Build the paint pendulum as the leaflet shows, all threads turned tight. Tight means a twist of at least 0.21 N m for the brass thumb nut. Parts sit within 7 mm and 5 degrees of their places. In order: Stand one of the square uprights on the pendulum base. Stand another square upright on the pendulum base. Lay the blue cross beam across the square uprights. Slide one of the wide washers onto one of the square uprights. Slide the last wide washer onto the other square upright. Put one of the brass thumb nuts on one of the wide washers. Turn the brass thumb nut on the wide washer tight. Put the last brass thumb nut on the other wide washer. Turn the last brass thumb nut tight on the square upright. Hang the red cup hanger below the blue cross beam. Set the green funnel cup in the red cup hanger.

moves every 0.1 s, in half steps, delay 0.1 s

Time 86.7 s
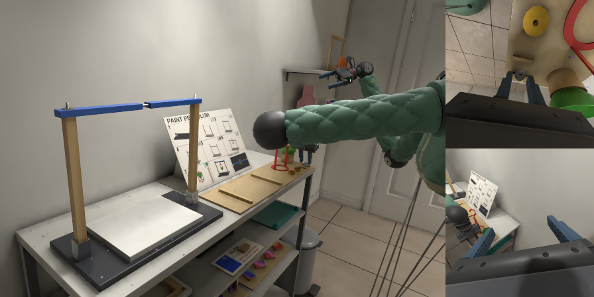C517 R635515637406534498485464592110e742606613 L608610578521594527422500562030e542543450

L502508501
L504508501
L504506499
L504506499
L502504499
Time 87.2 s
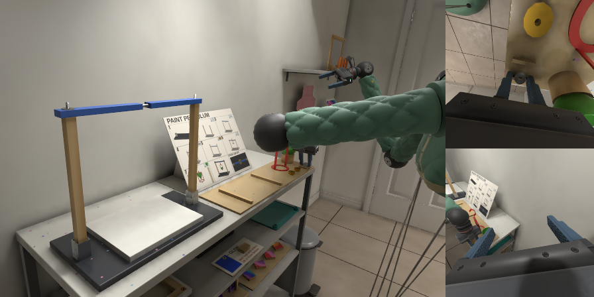C517 R635515637406534498485464592110e742606613 L609612578521594527422500562030e543545450

L501496498
hold
hold
hold
hold
hold
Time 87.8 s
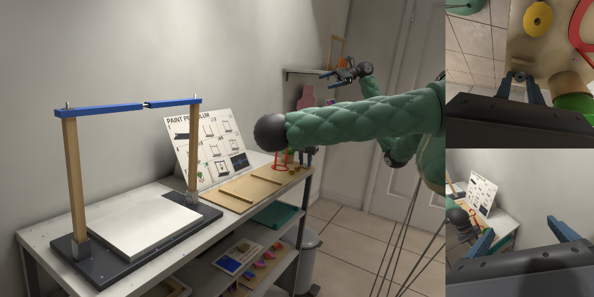C517 R635516637406534498485464592110e742606613 L609612578521594527422500562030e543545450

L501498496500500500490
hold
hold
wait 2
L501496498500500500496
hold
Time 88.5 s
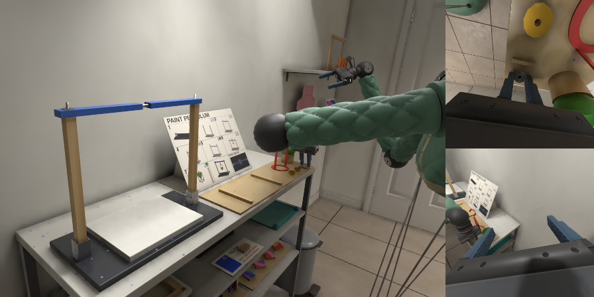C517 R635515637406534498485464592110e742606613 L609612578521594527422500562023e543545450

hold
hold
L501484496
L499464496
L495434488501504502500
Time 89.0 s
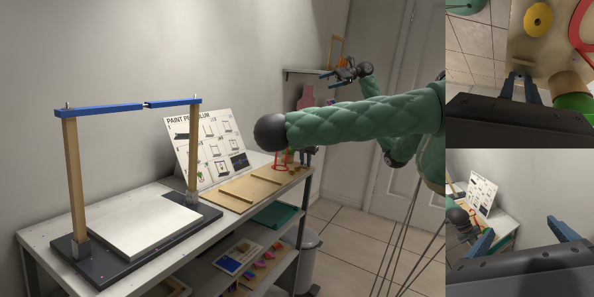C517 R635515637406534498485464592110e742606613 L609611578521594527422500562022e542545450

L490410478505508506500
L482400461508514509500e478440468
L475404449509520513500e476436455
L471406443510524515500e477440445
L471406441512524516500e480440442
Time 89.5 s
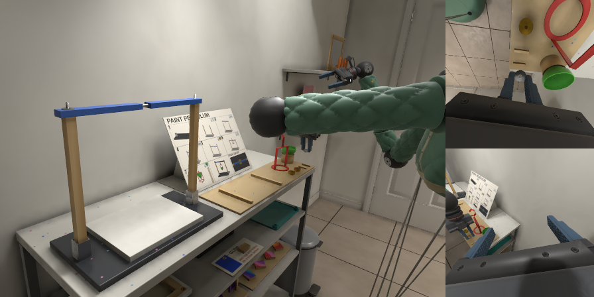C517 R635515637406534498485464592110e742606613 L605590571518594529428492569022e537531443

L471408441510522515500
L470408441509522517500
L465412442509522519500
L459414440506524521500
L454418436504524520500e494442427
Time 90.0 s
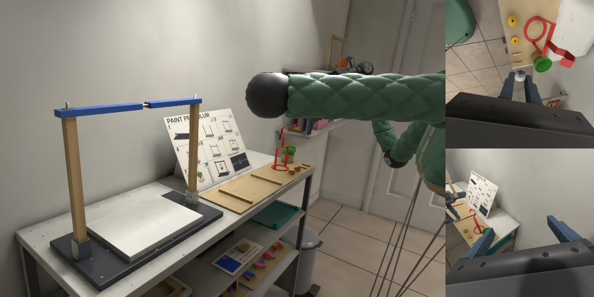C517 R635515637406534498485464592110e742607613 L595563554508593536450473582022e532511420

L448422435502522521500e498442429
L445428434500522521500e500452423
L438432434500520521500e504458422
L433440432498520522500
L426446432494520521500
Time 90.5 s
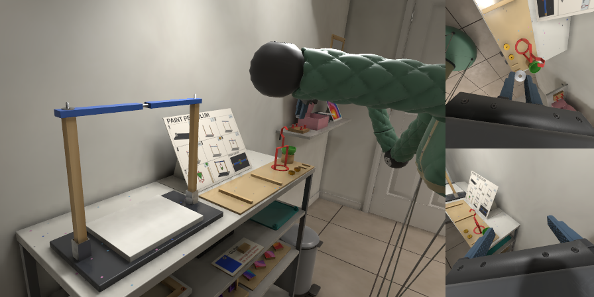C517 R635515637406534498485464592110e742607613 L581546539499593537472464589022e533499402

L422452433492520521500
L420458432490520520500e514474433
L416464431488518519500
L416466431488518519500
L416470431487518517500
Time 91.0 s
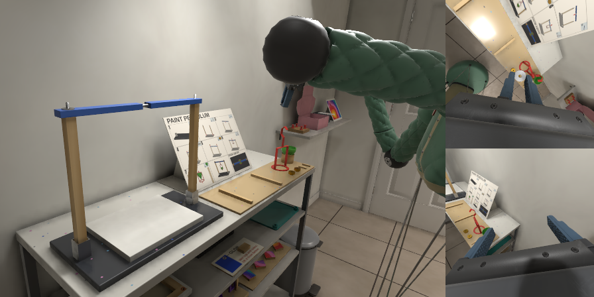C517 R635515637406534498485464592110e742606613 L559533521487594531496468595022e536491381

L414468433487518515500e517486449
L414468433486520512500
L412468430485520510500
L414470433485520508500
L415470433486520504500
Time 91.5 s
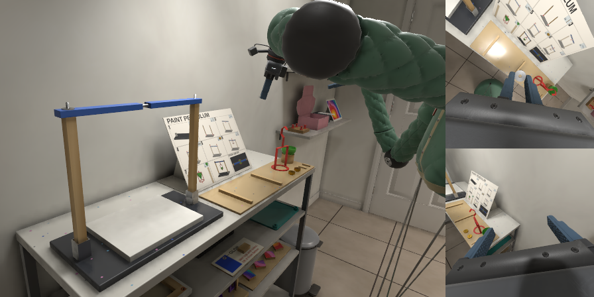C517 R635515637406534498485464592110e742607613 L534525501480596521519483597022e542488363

L416470431485520502500e512494474
L416468431485522500500e511492476
L418468432485522495500
L420470432485522494500
L418470432486522492500
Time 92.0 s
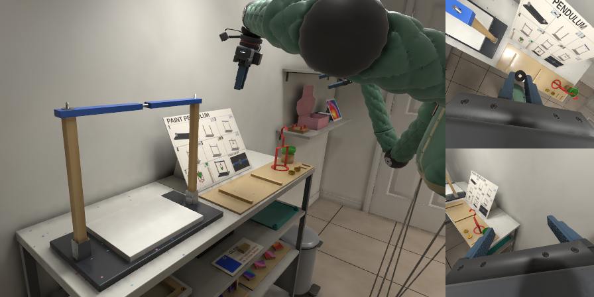C517 R635515637406534498485464592110e742607612 L511517484485598511538495592022e546487355

L422470433486522490500
L422472433487524488500e497492510
L427476437489522488500
L439490446490518491500
L454506459494514492500
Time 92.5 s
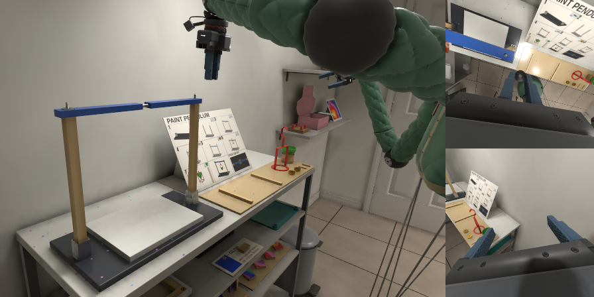C517 R635515637406534498485464592110e742607612 L490511466497600502556500583022e546486355

L474518476497508497500
L491520489498504499500
L501512496
L502504499
hold
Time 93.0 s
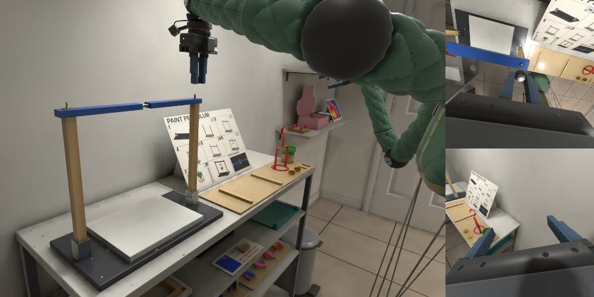C517 R635515636406534498485464592110e742607612 L484515462500600500561500579022e546488355

hold
L502498499
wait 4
L504498499
hold
hold
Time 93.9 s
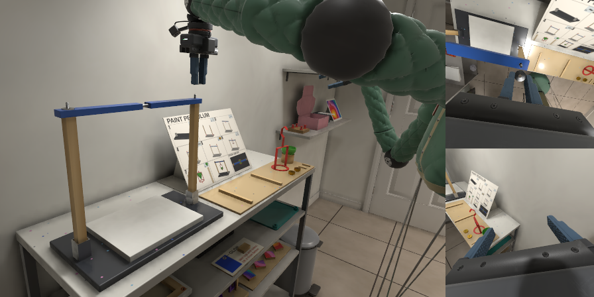C517 R635515637406534498485464592110e742607612 L485515462500600500561500579022e546488355

hold
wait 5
L501498498503500503500
L498502499506500508500
L498506501511500514500
L495510503513500519500
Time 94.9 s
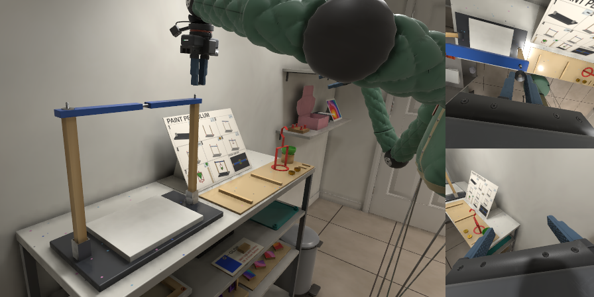C517 R635515637406534498485464592110e742607612 L484516463496600503561500579022e546489353

L494512500515500519500
L495514503516500517500
L498514501509500511500
L500512500503500505500
L500506500
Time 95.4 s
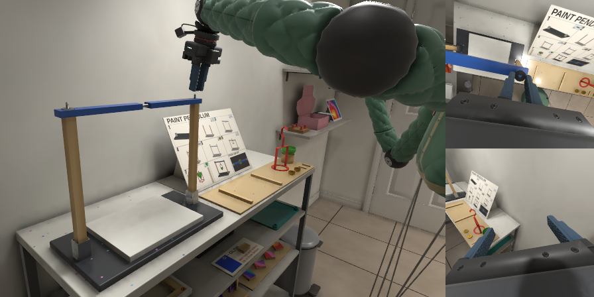C517 R635515636406534498485464592110e742607612 L483521464482598513561500579022e549493346

L501502498
L502498499
hold
hold
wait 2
L502502499
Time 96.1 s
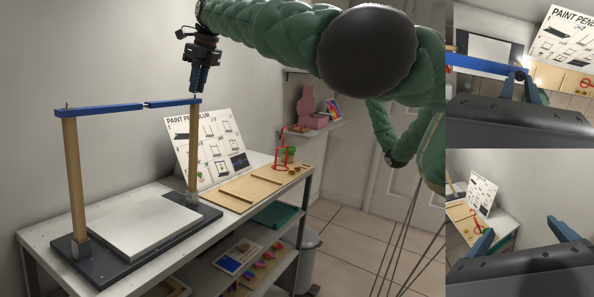C517 R635515636406534498485464592110e742607612 L483521464482597513561500579022e550493346

L502506499
L501508498
L501506496e495500509
L503506497e495500509
L502506499e496502507
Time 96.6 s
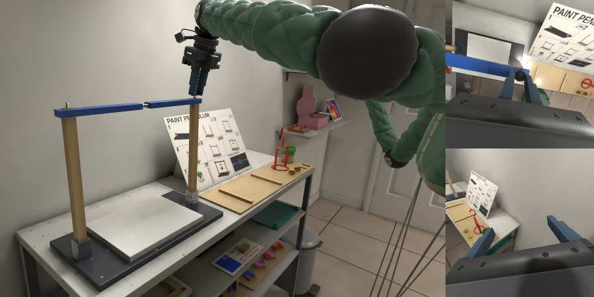C517 R635515636406534498485464592110e742607612 L482523464482598513561500579022e550494346

L502506499
L502506499
L502508499
L502508499
L502498499
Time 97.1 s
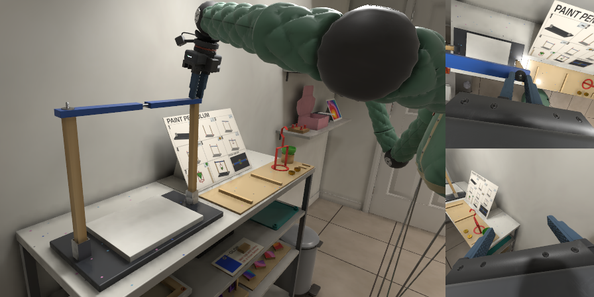C517 R635515636406534498485464592110e742607612 L483526464482597513561500579022e550494345

hold
L501498498
hold
hold
hold
L502498499500500500512
